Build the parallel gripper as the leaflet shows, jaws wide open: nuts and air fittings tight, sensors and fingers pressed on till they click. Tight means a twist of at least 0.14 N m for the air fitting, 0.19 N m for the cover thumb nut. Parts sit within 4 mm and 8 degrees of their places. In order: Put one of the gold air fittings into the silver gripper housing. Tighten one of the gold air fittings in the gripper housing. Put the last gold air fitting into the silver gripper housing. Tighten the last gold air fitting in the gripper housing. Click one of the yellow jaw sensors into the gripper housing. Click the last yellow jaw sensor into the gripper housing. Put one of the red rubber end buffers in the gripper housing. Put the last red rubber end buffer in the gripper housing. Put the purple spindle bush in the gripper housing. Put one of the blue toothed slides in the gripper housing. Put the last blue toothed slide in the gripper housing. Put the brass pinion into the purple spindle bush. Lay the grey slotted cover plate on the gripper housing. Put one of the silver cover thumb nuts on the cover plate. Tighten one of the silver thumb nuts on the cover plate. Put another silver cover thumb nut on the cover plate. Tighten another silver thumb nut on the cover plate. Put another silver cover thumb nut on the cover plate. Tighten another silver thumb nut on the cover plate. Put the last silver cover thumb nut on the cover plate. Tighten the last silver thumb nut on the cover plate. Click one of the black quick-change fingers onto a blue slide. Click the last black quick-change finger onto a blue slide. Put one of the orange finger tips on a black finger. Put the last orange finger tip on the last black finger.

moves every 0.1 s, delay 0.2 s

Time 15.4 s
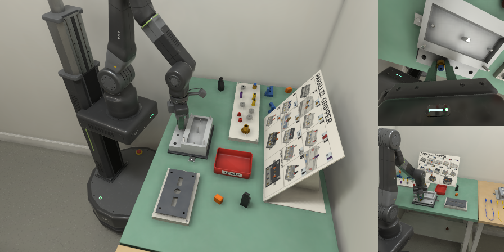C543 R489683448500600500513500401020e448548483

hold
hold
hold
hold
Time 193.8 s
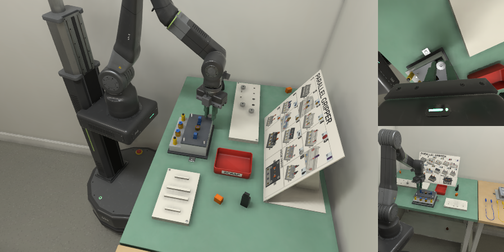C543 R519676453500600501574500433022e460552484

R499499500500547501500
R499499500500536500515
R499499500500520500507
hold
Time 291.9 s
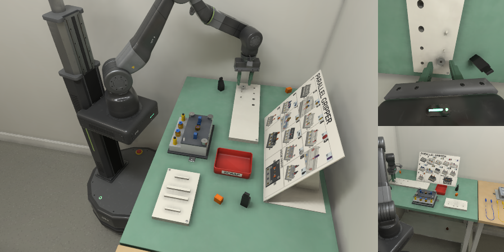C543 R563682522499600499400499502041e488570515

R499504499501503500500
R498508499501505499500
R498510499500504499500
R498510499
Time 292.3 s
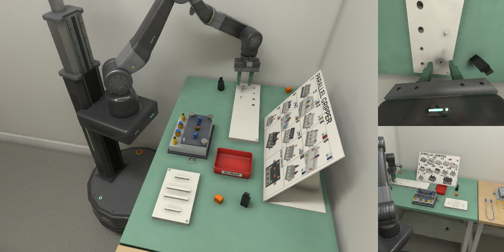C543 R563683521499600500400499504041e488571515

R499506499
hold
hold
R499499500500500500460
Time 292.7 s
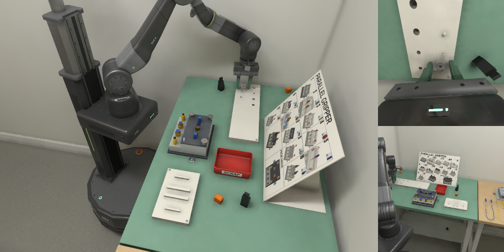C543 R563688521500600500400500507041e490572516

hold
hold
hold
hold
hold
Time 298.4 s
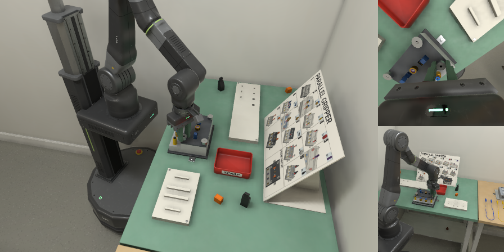C543 R493675423500600500423500436022e451551473

R499500500
hold
hold
hold
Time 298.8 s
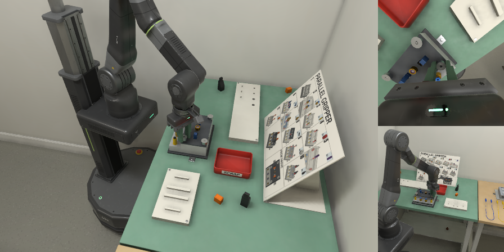C543 R493675423500600500423500436022e451551473

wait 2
R499500499500502500500
R498500499500513500500
R498500499500526500500
R498500499500540500500
R498500499500550500500
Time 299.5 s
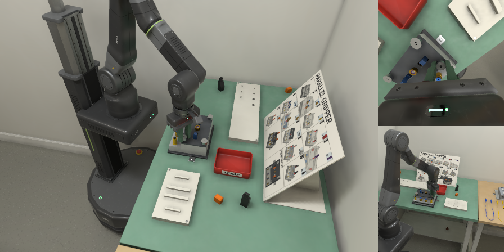C543 R493675423500600500418500442022e451551473

R498500499500554500500
R498500499500555500500
R498500500500556500500
R498500500500556500500
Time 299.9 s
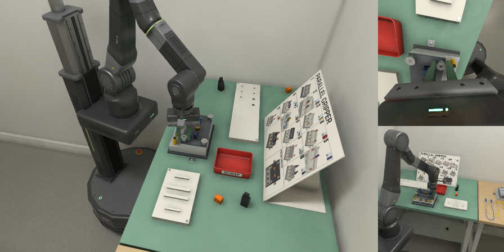C543 R493675423500600500400500507022e451551473

R498500500500555500500
R499500500500555500500
R499500500500556501500
R498500500500556500500
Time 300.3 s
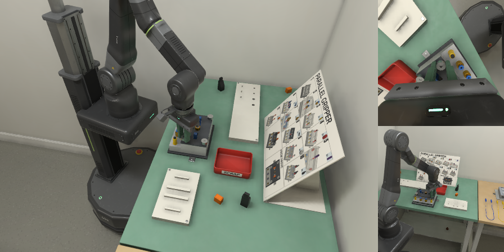C543 R493676423500600500437500578022e451551473

R499500500500555500500
R499500500500555500500
R499500500500556500500
R499500500500556500500
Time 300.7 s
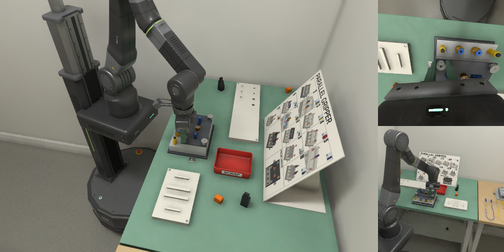C543 R493676423500600500514500599022e451551473

R499500500500555500500
R500500500500555500500
R500500500500556500500
R500500499500556500500
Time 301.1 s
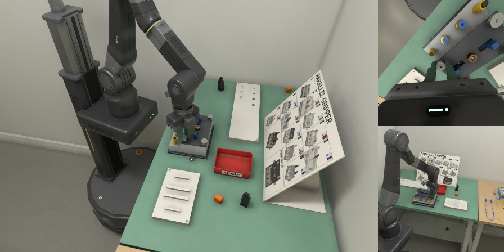C543 R493676423500600500582500557022e451551473

R500501499500555500500
R500501499500555500500
R499501499500555500500
R499501499500555500500
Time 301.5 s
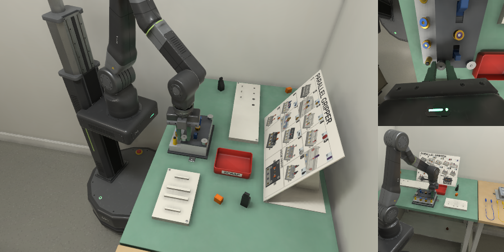C543 R493676423500600500597500477022e451551473

R499501499500555500500
R499501499500555500500
R499501499500554500500
R499501499500553500500
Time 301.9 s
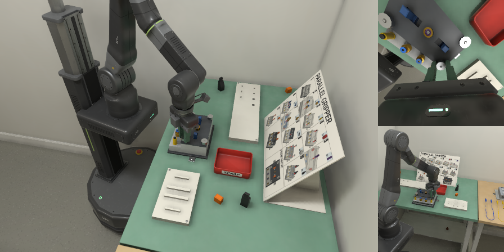C543 R493676423500600500549500413022e451551473

R499501499500545500500
R499501499500533500514
R499501499500518500506
hold
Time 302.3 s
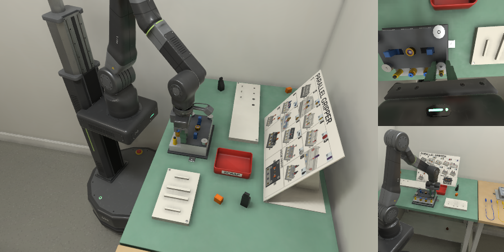C543 R493676423500600500476500403022e451551473

R499501499500501500500
R500500500500498500500
R500499501500487500500
R499498501500473500500
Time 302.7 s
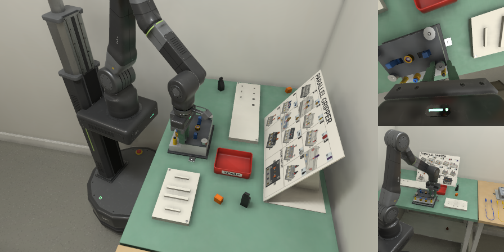C543 R493676423500600500460500408028e451551472

R499498500500458500500
R499498500500448500500
R499499501500444500500
R499499501500442500500
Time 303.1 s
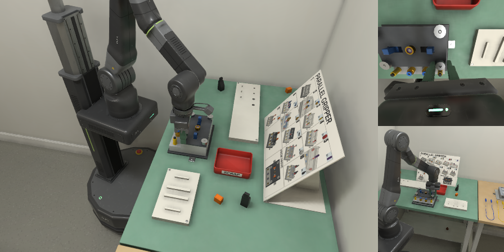C543 R493676423500600500497500400028e451551472

R499499501500442500500
R500499501500443500500
R500499501500443500500
R499499500500442500500
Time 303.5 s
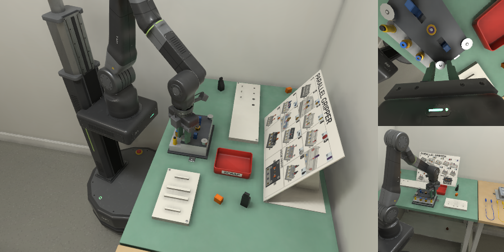C543 R493675423500600500574500432028e451551473

R499499500500442500500
R499500501500443500500
R500500501500443500500
R500499500500443500500
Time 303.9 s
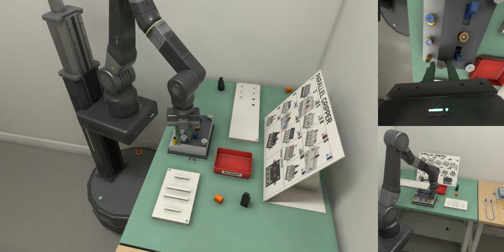C543 R493675423500600500599500513028e451551473

R500499500500442500500
R499500501500442500500
R499500501500443500500
R500500500500443500500
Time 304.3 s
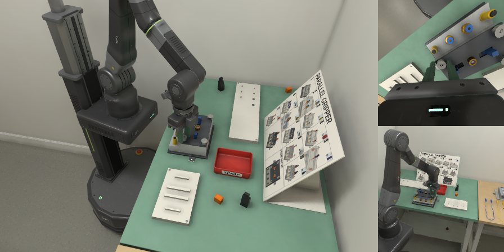C543 R493675423500600500555500584028e451551473

R500499500500443500500
R499499501500442500500
R499500501500442500500
R499500501500443500500
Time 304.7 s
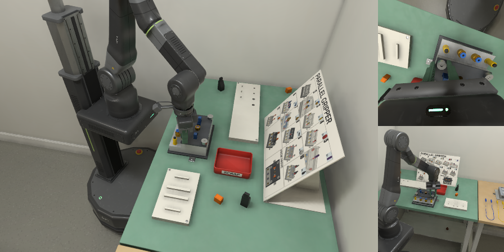C543 R493675423500600500472500596028e451551473

R500500501500443500500
R500499501500444500500
R500500500500453500500
R499500500500465499471
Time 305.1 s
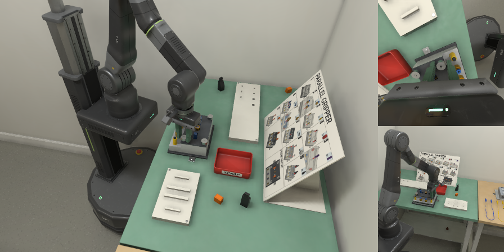C543 R493675423500600501409499541028e451551473

R499500500500481499500
hold
hold
hold
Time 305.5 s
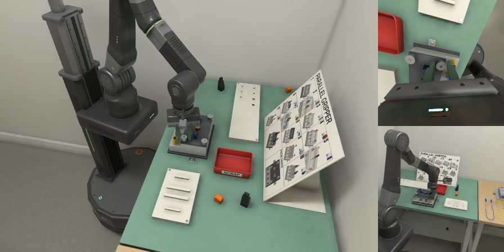C543 R493675423500600501401500489028e451551472

R499499501
hold
hold
R499499501500513500500
R499499501500528500500
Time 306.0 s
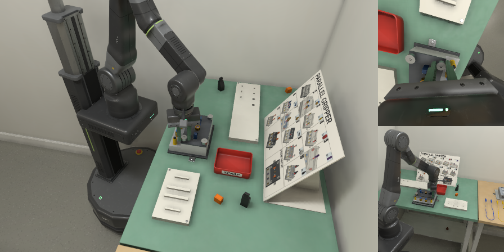C543 R493675423500600501401500489022e451551473

R499499501500542501500
R499499501500552501500
R499499501500556500500
R500499501500557500500
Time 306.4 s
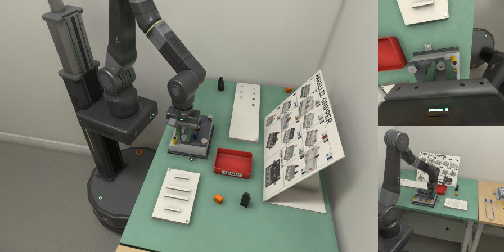C543 R493676423500600500407500536022e451551473

R500499501500558501500
R500499500500558500500
R501499500500557500500
R501499500500557500500
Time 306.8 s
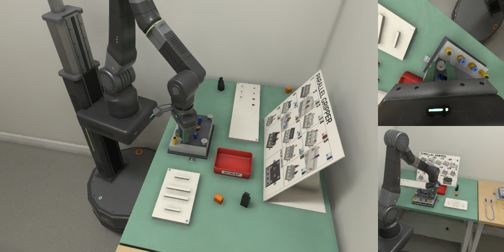C543 R492676423500600500467500594022e451551473

R501499500499558500500
R501499499499558500500
R501499499500558500500
R501499499499558500500
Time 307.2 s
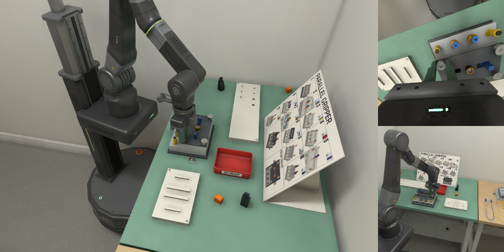C543 R492676423499600500550500586022e451551473

R500498498499557500500
R500498498499557500500
R500498498499558500500
R500499498499558500500
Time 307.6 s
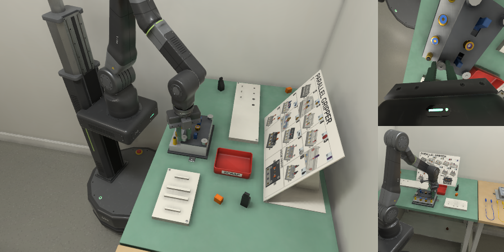C543 R493676424500600501598500518022e451551473

R499499498499557500500
R499499498499557500500
R498499498499558501500
R498499498499558501500
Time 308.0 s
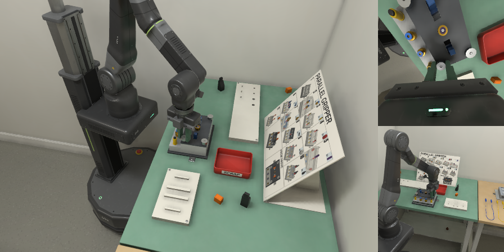C543 R493676423500600501577500437022e451551473

R497499499499557500500
R497499499499555500500
R497499499500547501500
R497499499500535501515
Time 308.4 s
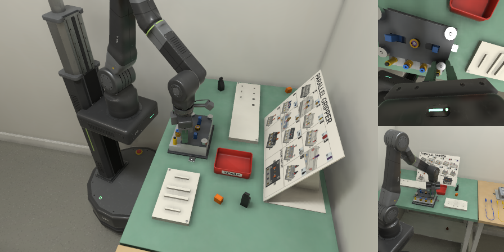C543 R493676423501600500502500400022e451551473

R497499499500519501507
hold
R498499500499501500500
hold
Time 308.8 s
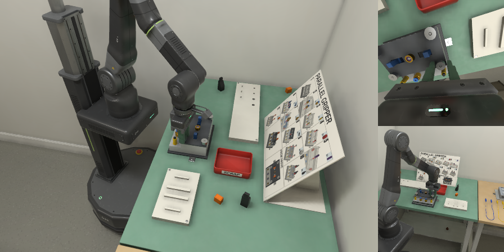C543 R493676423500600501460501408035e451551472

hold
R500500500500498500500
R500500500500487500500
R499499501500473500500
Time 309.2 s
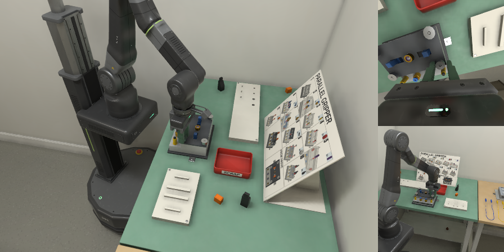C543 R492676423500600500460500408029e451551473

R499499501500458500500
R500499501500448500500
R500500500500444500500
R500500501500443500500
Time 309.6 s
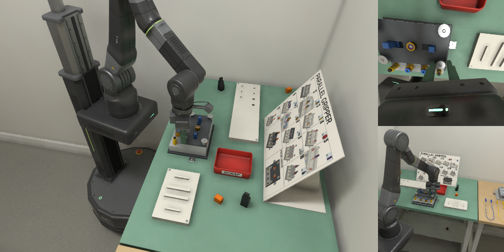C543 R492675423500600500507500400029e451551473

R500499501500443500500
R500499501500442500500
R499499500500442500500
R499500500500443500500
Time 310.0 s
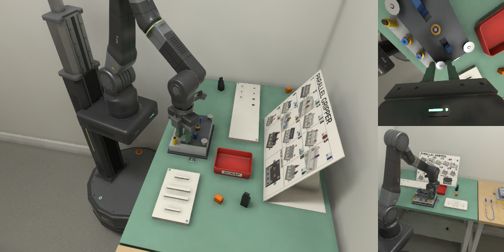C543 R493675423500600500580500440029e451551473

R500500501500443500500
R500500501500442500500
R499500500500442500500
R499500500500443500500
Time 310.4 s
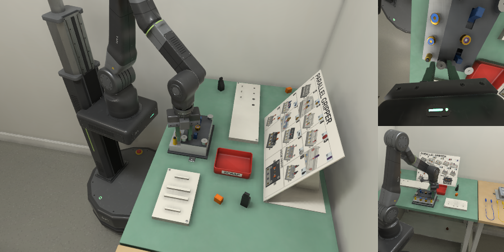C543 R493676423500600500597500523029e451551473

R500499500500443500500
R500499500500443500500
R499499500500443500500
R499500501500442500500
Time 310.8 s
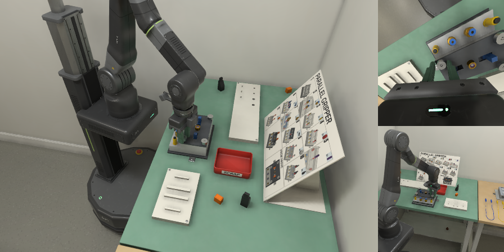C543 R493676423500600500546500589029e451551473

R499500501500442500500
R499500501500443500500
R499499500500443500500
R500499500499442500500
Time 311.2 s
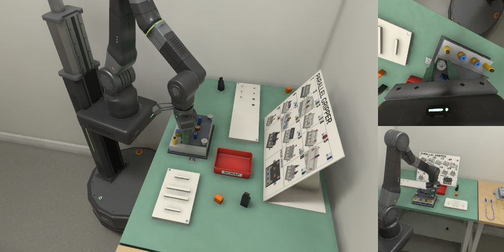C543 R493676423500600501462499593029e451551472

R500500501500442500500
R499500501500445500500
R499499500500454500500
R499499500500465500471
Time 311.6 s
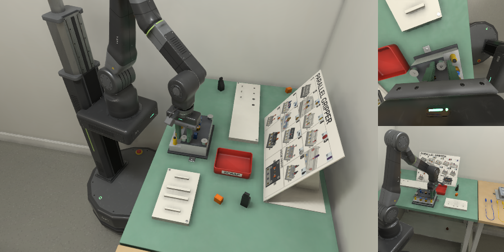C543 R493676423499600500405499531029e451551472

R500499501500481499500
R500500501500494499500
R499500500500499500500
R499500500
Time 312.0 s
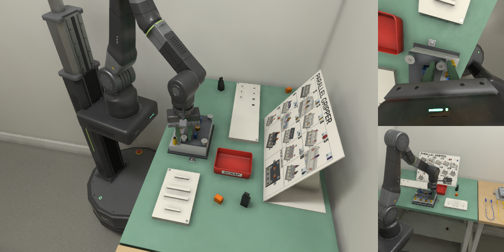C543 R493676423500600500401500489024e451551472

hold
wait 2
R499499500500513500500
R499499500500528500500
R499499500500542500500
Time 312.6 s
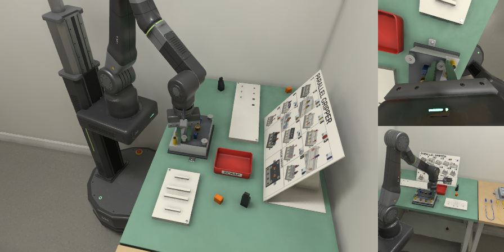C543 R493676423500600500400500491022e451551472

R500499500500552500500
R500499500500557500500
R500499500499558500500
R500499500500557500500
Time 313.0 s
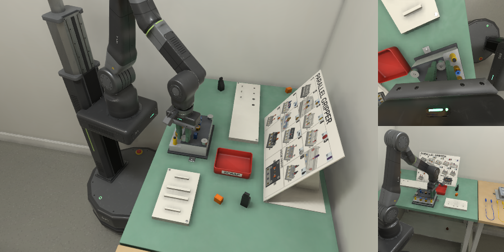C543 R493676423500600501416500555022e451551472

R500499500500557500500
R500499500500558500500
R501499499500558500500
R501499499500557500500
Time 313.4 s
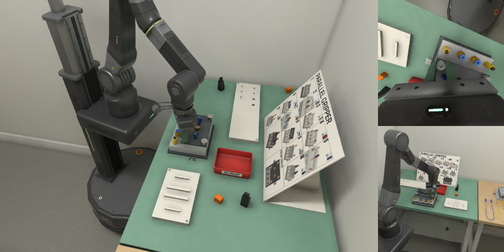C543 R492676423500600500488500599022e451551473

R501499499500557500500
R500499499500558500500
R500499498499558500500
R500500498499557500500
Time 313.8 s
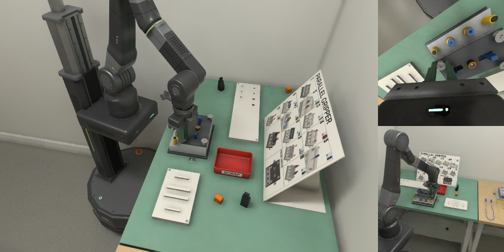C543 R493676423500600500568500574022e451551473

R500500498499557500500
R499500498499558500500
R499500498499558500500
R499500498499557500500
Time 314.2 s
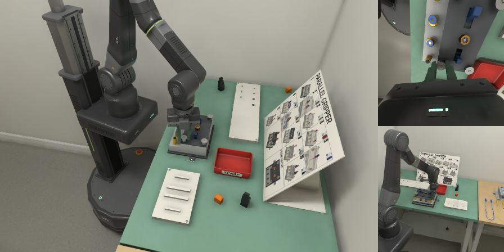C543 R493676423500600501600500496022e451551473

R499500498499557501500
R498499498500558501500
R498499498500558500500
R498499499499557500500
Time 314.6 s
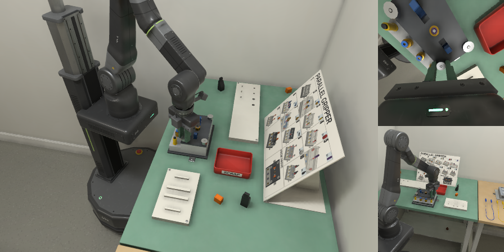C543 R493676423500600500562500421022e451551473

R498499499499555501500
R498499499500547501500
R498500499500535501515
R498500500500519501507
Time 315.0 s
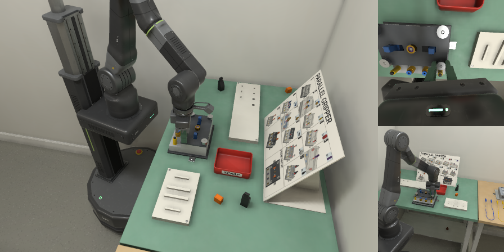C543 R493676423500600500483500401022e451551473

hold
R498500500500501500500
hold
hold
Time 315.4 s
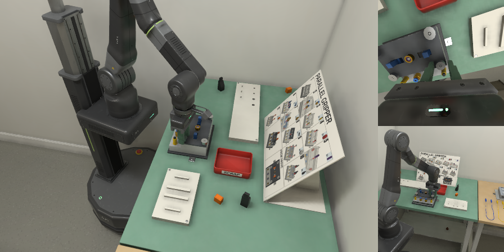C543 R493676423500600501460500408029e451551472

R500499501499497500500
R500499500500486500500
R499499500500473500500
R499500500500459500500
